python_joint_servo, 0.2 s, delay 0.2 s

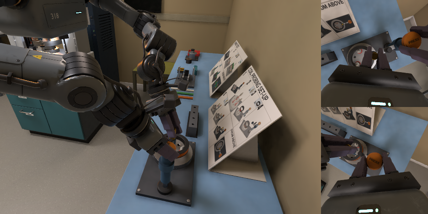R joints 70 73 -92 110 -33 -10 -98, 523 -301 182, 50 36 -79, 58 -81 0, 45. L joints 63 -9 -79 65 -57 -46 -71, 527 -207 164, 44 -27 -85, -52 -85 0, 18. Torso joints 555. Base. Camera 569 -659 532, -16 84 -52, 98 21 3
right.servo_j([1.216, 1.268, -1.608, 1.916, -0.574, -0.171, -1.716])
right.gripper.move(0.045)
left.servo_j([1.107, -0.160, -1.383, 1.139, -1.002, -0.806, -1.235])
left.gripper.move(0.018)
torso.move(0.555)
base.move(0.000, 0.000, 0.000)

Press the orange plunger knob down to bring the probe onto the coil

right.servo_j([1.215, 1.268, -1.609, 1.914, -0.572, -0.171, -1.717])
right.gripper.move(0.034)
left.servo_j([1.110, -0.161, -1.381, 1.139, -1.012, -0.811, -1.232])
left.gripper.move(0.032)
